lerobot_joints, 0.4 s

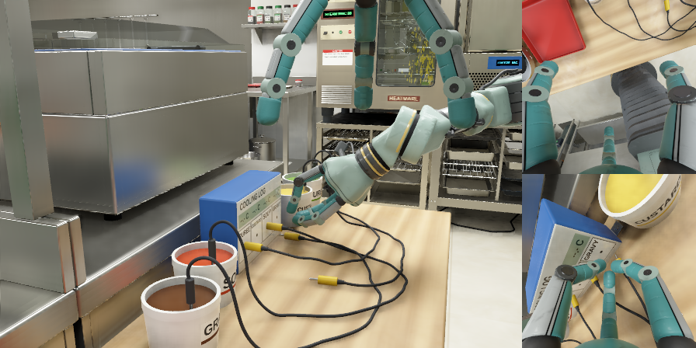R joints 72 61 -85 108 49 -68 -90, 628 -358 52, 77 -9 -64, -63 7 -77, 8, tips 0 -13 146, 10 6 146, -9 6 146. L joints 119 14 -97 75 -104 120 -69, 519 44 288, 0 0 -100, 0 -100 0, 142, tips 0 82 147, 71 -41 147, -71 -41 147. Torso joints 304. Camera 514 453 328, 21 -95 -24, -98 -22 -1
{"right_j1.pos": 71.8, "right_j2.pos": 60.5, "right_j3.pos": -84.7, "right_j4.pos": 107.9, "right_j5.pos": 49.2, "right_j6.pos": -68.1, "right_j7.pos": -90.1, "right_grip.pos": 6, "right_thumb_x.pos": 0.0, "right_thumb_y.pos": -13.4, "right_thumb_z.pos": 146.4, "right_index_x.pos": 9.5, "right_index_y.pos": 6.3, "right_index_z.pos": 146.0, "right_middle_x.pos": -9.2, "right_middle_y.pos": 6.0, "right_middle_z.pos": 145.7, "left_j1.pos": 118.8, "left_j2.pos": 13.7, "left_j3.pos": -97.2, "left_j4.pos": 75.4, "left_j5.pos": -103.7, "left_j6.pos": 119.6, "left_j7.pos": -69.0, "left_grip.pos": 100, "left_thumb_x.pos": 0.0, "left_thumb_y.pos": 82.0, "left_thumb_z.pos": 146.6, "left_index_x.pos": 71.1, "left_index_y.pos": -41.0, "left_index_z.pos": 146.5, "left_middle_x.pos": -71.1, "left_middle_y.pos": -41.0, "left_middle_z.pos": 146.5, "t1.pos": 304.4}

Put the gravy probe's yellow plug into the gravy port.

{"right_j1.pos": 69.9, "right_j2.pos": 59.1, "right_j3.pos": -84.5, "right_j4.pos": 107.5, "right_j5.pos": 45.7, "right_j6.pos": -70.3, "right_j7.pos": -85.5, "right_grip.pos": 17, "right_thumb_x.pos": 0.0, "right_thumb_y.pos": -20.1, "right_thumb_z.pos": 146.4, "right_index_x.pos": 17.0, "right_index_y.pos": 9.9, "right_index_z.pos": 146.3, "right_middle_x.pos": -17.5, "right_middle_y.pos": 10.1, "right_middle_z.pos": 146.3, "left_j1.pos": 118.8, "left_j2.pos": 13.7, "left_j3.pos": -97.2, "left_j4.pos": 75.4, "left_j5.pos": -103.7, "left_j6.pos": 119.6, "left_j7.pos": -69.1, "left_grip.pos": 100, "left_thumb_x.pos": 0.0, "left_thumb_y.pos": 82.0, "left_thumb_z.pos": 146.6, "left_index_x.pos": 71.1, "left_index_y.pos": -41.0, "left_index_z.pos": 146.5, "left_middle_x.pos": -71.1, "left_middle_y.pos": -41.0, "left_middle_z.pos": 146.5, "t1.pos": 304.4}
